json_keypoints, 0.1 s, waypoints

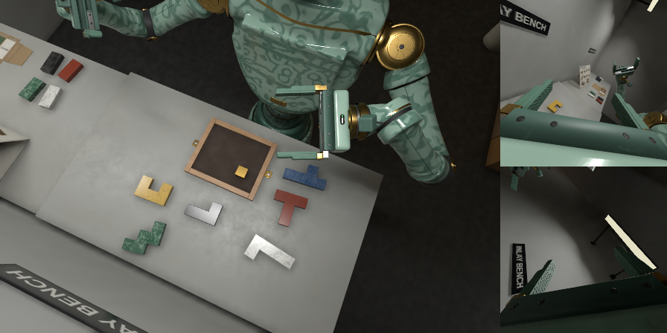R 344 -351 1390, 30 75 59, -69 -25 67, 110. L 398 68 1313, 40 -91 -7, -88 -40 24, 110. Base. Camera 649 105 1823, -28 -11 -96, -40 92 1
{"right": {"points": [307.9, -441.3, 1319.5, 388.7, -334.6, 1346.4, 298.6, -367.7, 1434.1]}, "left": {"points": [349.9, 177.9, 1321.2, 340.3, 42.0, 1328.6, 455.0, 94.4, 1296.8]}, "base": [0.0, 0.0, 0.000]}

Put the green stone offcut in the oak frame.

{"right": {"points": [364.6, -442.0, 1299.4, 441.6, -342.2, 1351.7, 375.3, -418.5, 1433.4]}, "left": {"points": [350.0, 177.4, 1320.9, 340.6, 41.4, 1328.3, 455.2, 93.9, 1296.6]}, "base": [0.0, 0.1, 0.000]}
